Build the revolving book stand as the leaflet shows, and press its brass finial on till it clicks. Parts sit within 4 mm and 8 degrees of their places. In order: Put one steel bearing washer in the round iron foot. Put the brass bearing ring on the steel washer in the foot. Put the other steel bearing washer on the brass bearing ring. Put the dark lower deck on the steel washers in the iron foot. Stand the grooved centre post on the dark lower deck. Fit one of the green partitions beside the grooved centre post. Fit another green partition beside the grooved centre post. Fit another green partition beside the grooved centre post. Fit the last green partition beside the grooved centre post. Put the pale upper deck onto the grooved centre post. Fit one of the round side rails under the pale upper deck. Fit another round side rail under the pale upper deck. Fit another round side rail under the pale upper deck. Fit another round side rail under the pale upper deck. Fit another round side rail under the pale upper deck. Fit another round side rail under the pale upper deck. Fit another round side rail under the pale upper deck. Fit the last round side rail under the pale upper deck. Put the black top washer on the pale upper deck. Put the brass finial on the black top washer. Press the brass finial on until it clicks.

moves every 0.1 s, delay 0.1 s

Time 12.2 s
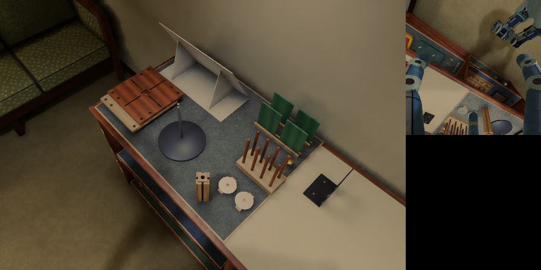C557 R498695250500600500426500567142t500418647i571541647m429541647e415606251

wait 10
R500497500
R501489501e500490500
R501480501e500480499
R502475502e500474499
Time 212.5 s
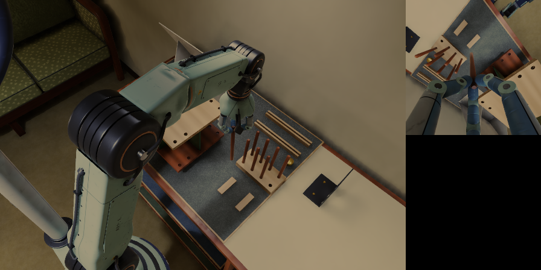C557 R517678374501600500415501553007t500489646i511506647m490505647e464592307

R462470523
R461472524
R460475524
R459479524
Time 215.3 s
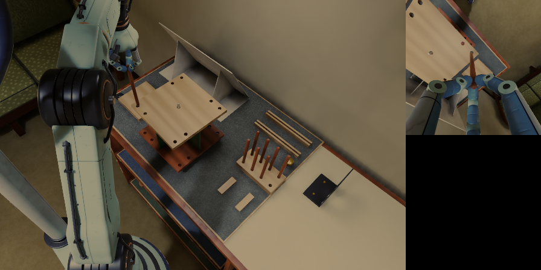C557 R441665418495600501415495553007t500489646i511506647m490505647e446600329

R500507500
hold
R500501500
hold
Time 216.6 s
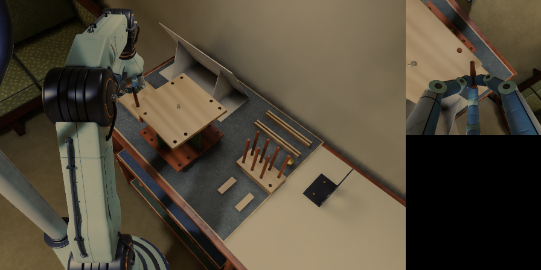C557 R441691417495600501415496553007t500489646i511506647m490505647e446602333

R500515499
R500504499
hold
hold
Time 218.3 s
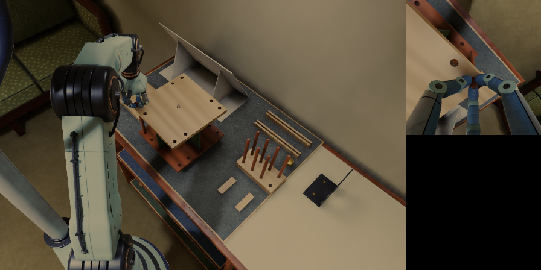C557 R441707416496600502415495553009t500488647i512506648m489506648e446605337

Rt500494499i505503499m494503499
Ri504503499m494503499
Rt500495501i502502500
R500500500t500496501m499501500
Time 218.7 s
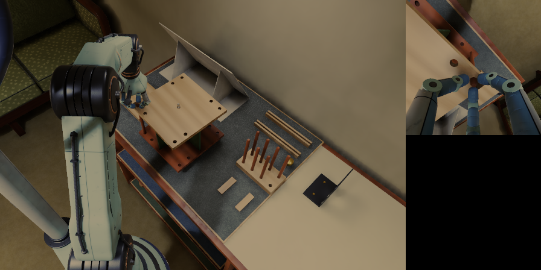C557 R441707416496600502415495553019t500483646i515508647m485508646e446605337

hold
R500499500t500497501m501500500
R500498500
R500498500t500500501
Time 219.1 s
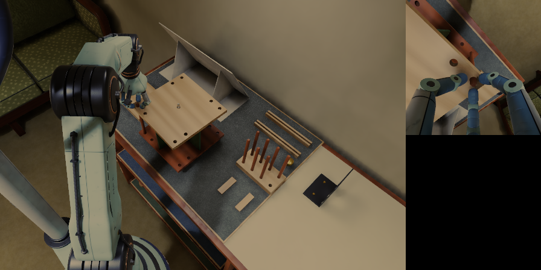C557 R441707416496600502415495553023t500479647i516509647m484509646e446605337

Rt500503500
hold
hold
hold
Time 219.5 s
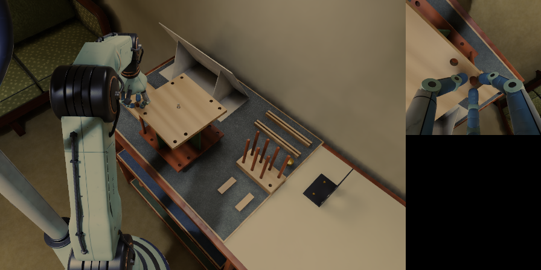C557 R441706416496600502415495553021t500482647i516509647m484509646e446605337

R507489497t500498500i502501500m498501500
R517479492
R531480486t500498500
R542487481
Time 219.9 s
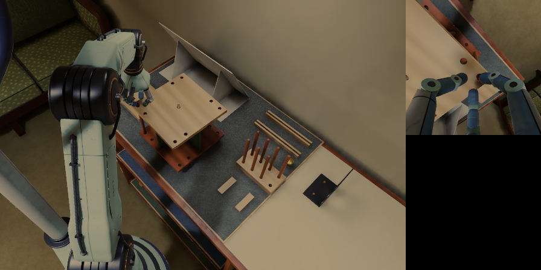C557 R446701414496600502415495553024t500480647i517510647m483510646e447603334

R548493480
R549497480499500499500
R549500481
R550502482
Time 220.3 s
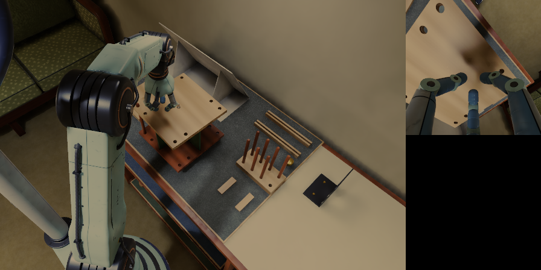C557 R467698406496600502415495553025t500480647i518510647m482510646e454599327

R551504482500500498500
R550506483
R549507483
R549508483499500499500
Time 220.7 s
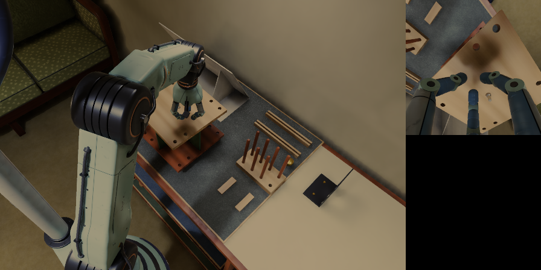C557 R489700398497600502415496553025t500480647i518510647m482510646e462599324

R550508483
R551508483499500498500
R550508483
R549507483
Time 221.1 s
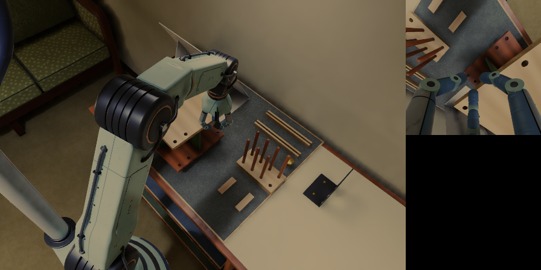C557 R514704390498600501415498553025t500480647i518510647m482510646e473602324

R549508483
R549508483500500498500
R550508482
R550507482
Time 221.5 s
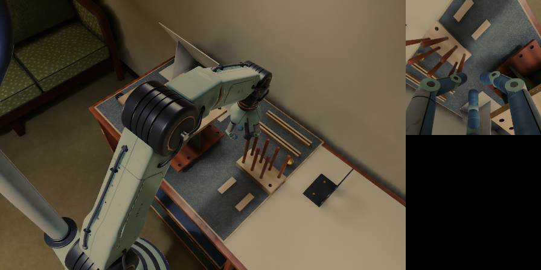C557 R535707382499600501415499553025t500480647i518510647m482510646e483607324

R550508482499500499500
R549508482
R549507482
R547507483
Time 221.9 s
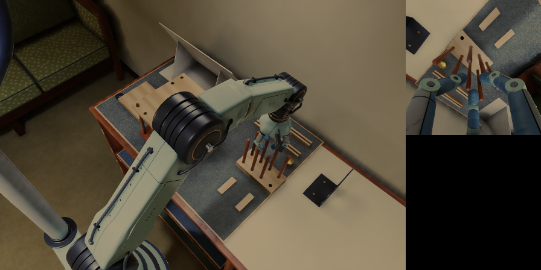C557 R555710375499600500415499553025t500480647i518510647m482510646e492612324

R538506486
R528504490
R515502494
hold
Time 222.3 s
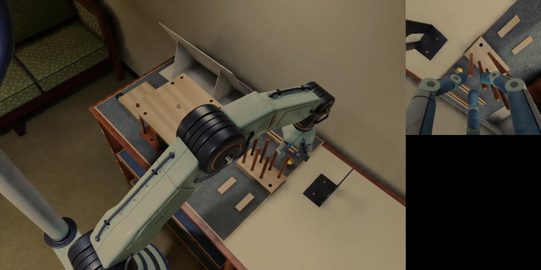C557 R570712370499600500415499552025t500480647i518510647m482510646e503621323

hold
hold
hold
R501507501
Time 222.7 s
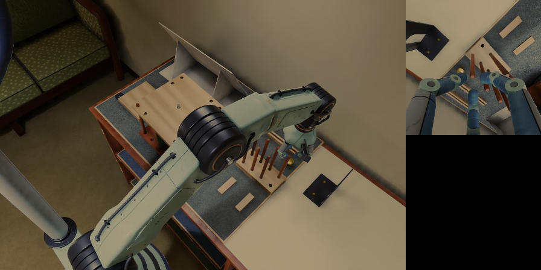C557 R570712370500600500415500553025t500480647i518510647m482510646e502621323

R502515501
R501518501
R500517501
R500511500
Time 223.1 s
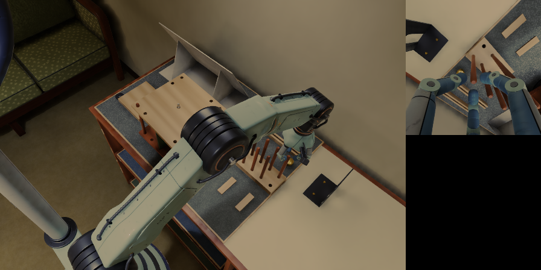C557 R571719370500600500415500553025t500480647i518510647m482510646e504624324

R500505500
hold
hold
hold
Rt500511500i492495500m508496501
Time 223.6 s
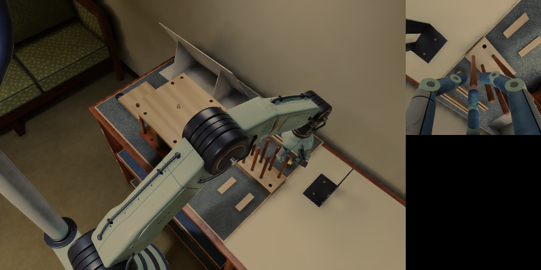C557 R571721370500600500415500553025t500480647i518510647m482510646e504624324

hold
Ri492495500m508495500
hold
Rt500502499i495497498m506496498
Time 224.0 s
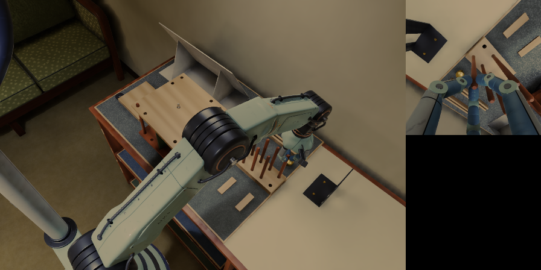C557 R571720370500600500415500553009t500489647i511506648m489506648e504624324

Ri492497497m508495497
Rt500504498i490496496m511494495
Rt500505497i488496494m512494493
Rt500507496i487496493m514494492
Rt500508496i486496492
hold
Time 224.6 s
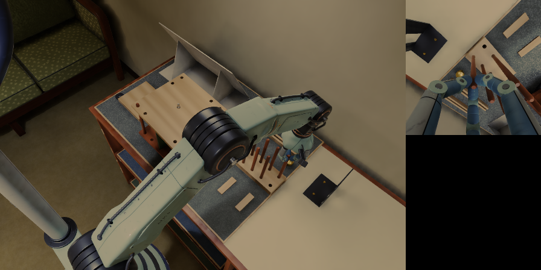C557 R571721370500600500415500553007t500489647i510505647m490505648e504624324

hold
R500487499
R499474499
R496467497
R491466494
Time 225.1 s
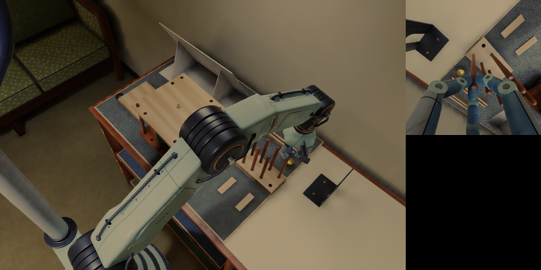C557 R570713370500600500415500553007t500489647i510505647m490505648e503622323

R480466487
R469468482
R461468485
R458470492
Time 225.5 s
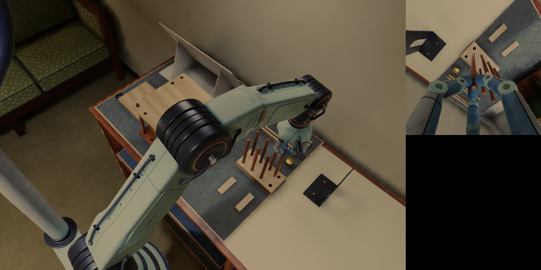C557 R558697363500600500415500553007t500489647i510505647m490505648e490607315

R456471501
R456473508
R455474514
R455475516
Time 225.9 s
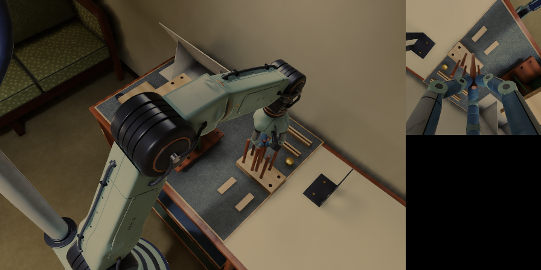C557 R541687365501600500415500553007t500489647i510505647m490505648e479599311

R455475519
R456476520
R456477521
R456478521
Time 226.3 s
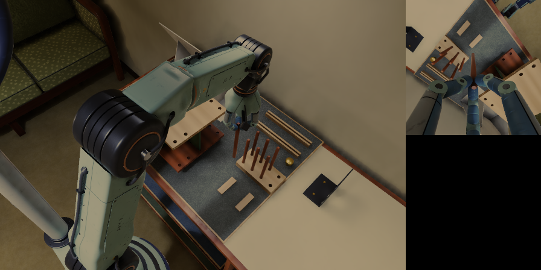C557 R520675374500600500415500553007t500489647i510505647m490505648e466593308

R456477521
R456477521
R456478522
R457479521
